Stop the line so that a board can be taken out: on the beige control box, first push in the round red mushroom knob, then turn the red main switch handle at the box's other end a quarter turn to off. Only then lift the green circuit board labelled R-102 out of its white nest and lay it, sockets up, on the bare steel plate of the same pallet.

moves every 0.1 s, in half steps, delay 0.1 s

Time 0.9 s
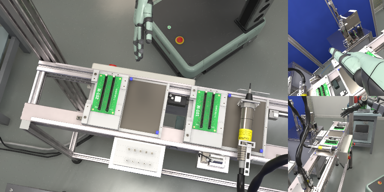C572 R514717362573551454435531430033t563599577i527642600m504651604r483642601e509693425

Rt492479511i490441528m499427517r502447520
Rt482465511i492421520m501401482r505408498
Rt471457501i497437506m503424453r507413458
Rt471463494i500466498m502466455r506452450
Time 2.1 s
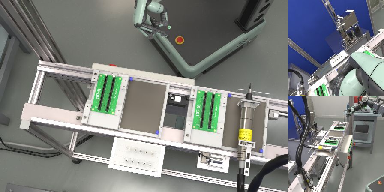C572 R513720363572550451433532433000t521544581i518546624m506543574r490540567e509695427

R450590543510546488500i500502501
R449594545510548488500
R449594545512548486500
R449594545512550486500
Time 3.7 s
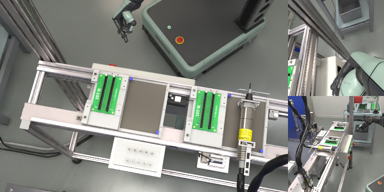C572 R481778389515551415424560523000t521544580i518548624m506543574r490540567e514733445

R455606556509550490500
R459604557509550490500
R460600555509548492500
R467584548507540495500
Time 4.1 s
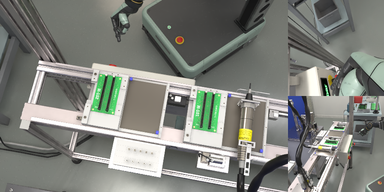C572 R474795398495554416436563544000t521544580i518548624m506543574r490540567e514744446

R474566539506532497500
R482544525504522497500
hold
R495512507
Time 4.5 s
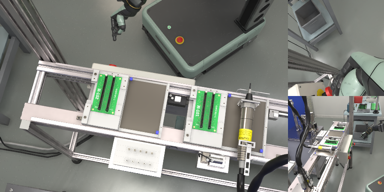C572 R469806405481556420447563557000t521544580i518548624m506543574r490540567e513752446

hold
hold
hold
hold
R498502500
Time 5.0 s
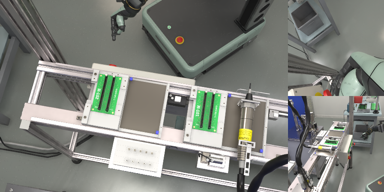C572 R468808406479557421449563559000t521544580i518548624m506543574r490540567e512753446

R498514500e500516498
R498532500e500534498
R498554500e500554498
R500568500e500566498
R500576500e500574498
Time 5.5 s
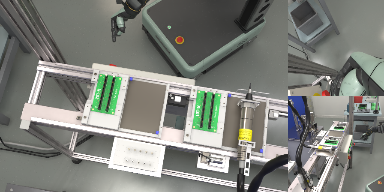C572 R468812406479557421449563559000t521544580i518548624m506543574r490540567e512757446

R500576500e500574498
R498570500e498568498
R498564500e500564498
R498560500e500560498
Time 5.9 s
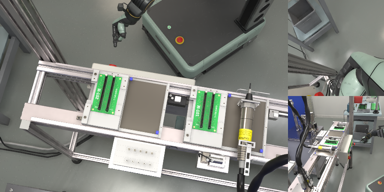C572 R468822406479557421449563559000t521544580i518548624m506543574r490540567e512769446

R500550500e500552500
R500536500
hold
hold
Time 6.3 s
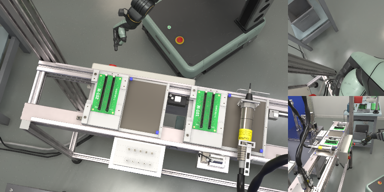C572 R468832406479557421449563559000t521544580i518548624m506543574r490540567e512777446

R498502500
hold
hold
R495504483
R492510465
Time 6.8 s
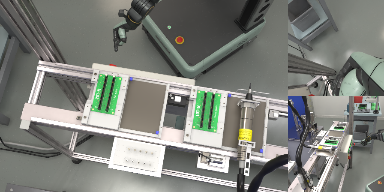C572 R468833406479557421449563559000t521544580i518548624m506543574r490540567e512778446

R489516443502500500500
R487518433
R485516436
R489510445
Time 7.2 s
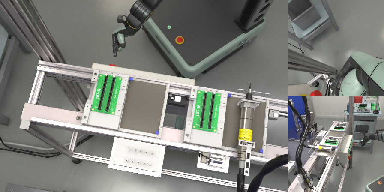C572 R467834399479558421449563559000t521544580i518548624m506543574r490540567e510780440

R491506457
R492502467
R495500472
R494500479
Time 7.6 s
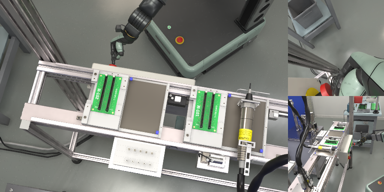C572 R465836391479558421449562559000t521544580i518548624m506543574r490540567e508782433

R494498479
R494500475i500499500
hold
Ri500497499
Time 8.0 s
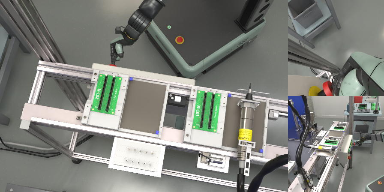C572 R465835390479558421449562560000t521544580i517550625m506543574r490540567e508781431

hold
hold
R499504504
R505502519i500497499
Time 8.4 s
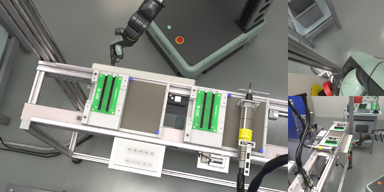C572 R465835389479558421449562560000t521544580i517550625m506543574r490540567e508781430

R533500527498498498500
R565494528499498496500i500498499
R600486514499496492500i500501500
R621482498500496490500
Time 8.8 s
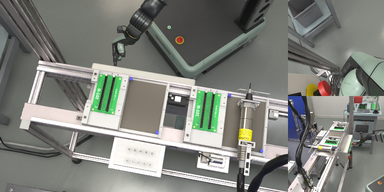C572 R469836391480558421449563559000t521544580i518546624m506543574r490540567e511781433

R633478484502496488500t500501500i500502501
R638476477506498485500
R638474475507498481500
R637474473509498478500i499502501
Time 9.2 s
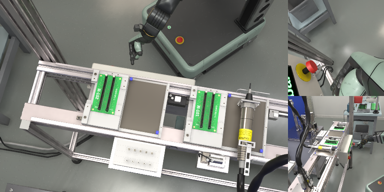C572 R488833390484559421452565559000t521544580i518546624m506543574r490540567e525777434

R637474473511498478500
R637474473513498478500
R639474471513498478500
R637478469513498478500
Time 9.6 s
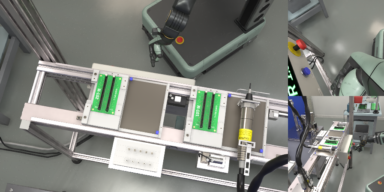C572 R509829386490565424459567562000t521544580i517547624m506543574r490540567e538771430

R630482466511496480500
R618488464510496484500
R594492466
R570498472
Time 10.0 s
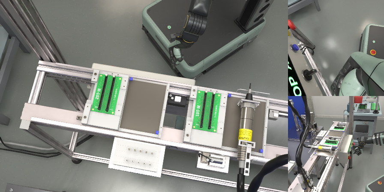C572 R530826382498570428465566566000t521544580i517547624m506543574r490540567e550767424

R542500483
R521500490
hold
hold
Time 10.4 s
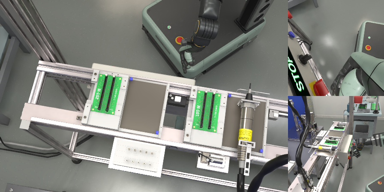C572 R539826378500571429465566567000t521544580i517547624m506543574r490540567e556766421

hold
hold
hold
hold
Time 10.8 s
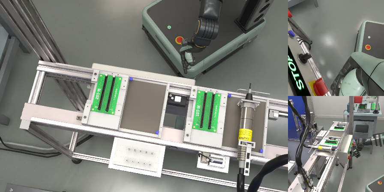C572 R539826378500571429466566566000t521544580i517547624m506543574r490540567e556766420

R498498500
hold
hold
R498506488
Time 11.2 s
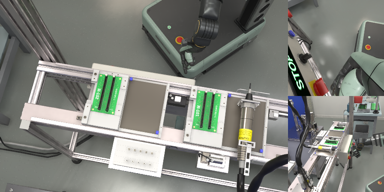C572 R539826378500571429466566566000t521544580i517547624m506543574r490540567e556766420

R496516474
R496524462
R497530458
R498530464
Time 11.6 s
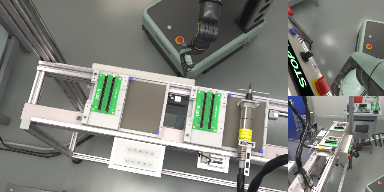C572 R539828375500571429466566566000t521544580i517547624m506543574r490540567e555768417

R498528476502498500500
R500524486
R503520493
R504518497
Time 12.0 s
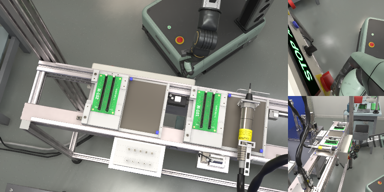C572 R539833371500571430465566567000t521544580i517547624m506543574r490540567e555772412

R504516499
R502516500500500498500i500502501
R502516500
R500518500
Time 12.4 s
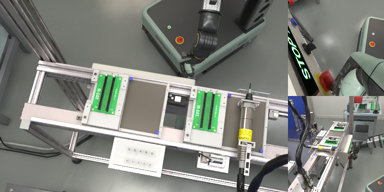C572 R539835370501571430465566566000t521544580i518544623m506543574r490540567e556774412

R498518500i499506502
R496518501500500500500i498507502
R494516501i498508503
R492514501i498508503
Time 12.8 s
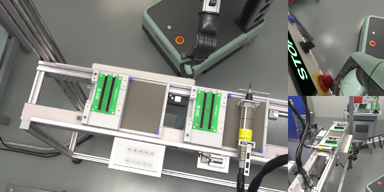C572 R540838370501571430465566566000t521544580i518544623m506543574r490540567e555776412

R492514501
hold
R498504502i500498500
R508496511i500497499
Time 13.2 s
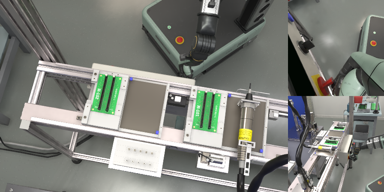C572 R539840370501571430465566566000t521544580i517552626m506543574r490540567e555778412

R520488521
R524482533
R522478537i500499500
R515482530
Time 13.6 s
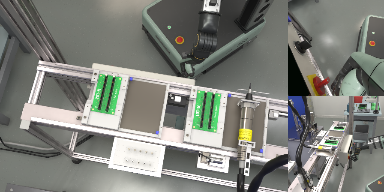C572 R541839373501571430465566566000t521544580i517549625m506543574r490540567e557777414

hold
hold
hold
hold
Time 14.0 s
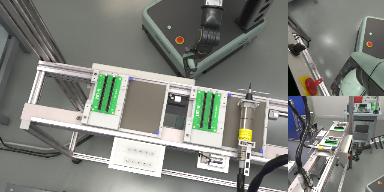C572 R543837376501571430465566566000t521544580i517548624m506543574r490540567e558775418

R491480508502500500500
R480460515
R465426520503498504500
R451402520501496508500
R439382514498490512500
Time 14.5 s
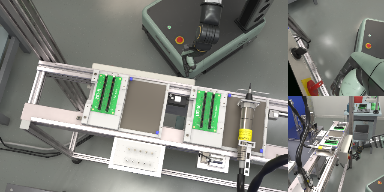C572 R541833378501572430465566567000t521544580i517548624m506543574r490540567e557771419

R430374505495486517500
R424374496494480523500
R421374489492476528500
R418376481491474532500
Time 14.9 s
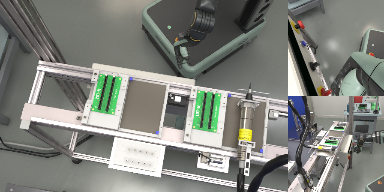C572 R531814380500571429456563564000t521544580i517548624m506543574r490540567e552758423

R417378475491472534500
R414380472494470536500
R413382466494470539500
R411384462499470541500
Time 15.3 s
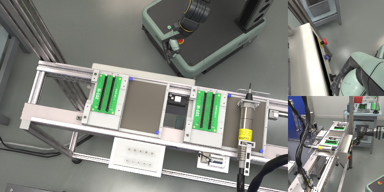C572 R519796376499568427438557554000t521544580i517548624m506543574r490540567e546746424

R410386458501470542500
R409390452505470542500
R408394448507470541500
R405400441511470541500
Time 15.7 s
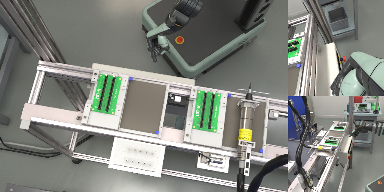C572 R506779370497568427420542542000t521544580i517548624m506543574r490540567e540737421

R404404435513470540500
R400414425519472539500
R400422419522472537500
R404438412523476531500
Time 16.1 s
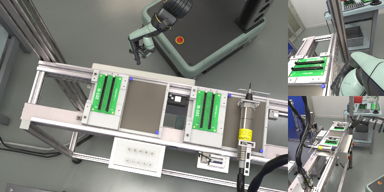C572 R492764361494572431407521530000t521544580i517548624m506543574r490540567e531728413

R411452413524478524500
R429470425521484517500
R444482442516488512500
R466490465509492507500
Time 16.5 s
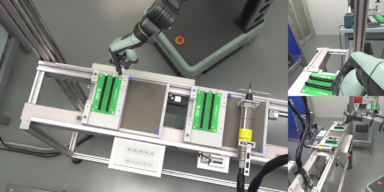C572 R478756348491580440402504520000t521544580i517548624m506543574r490540567e520722398

hold
R493498493
R498498498500500502500
hold
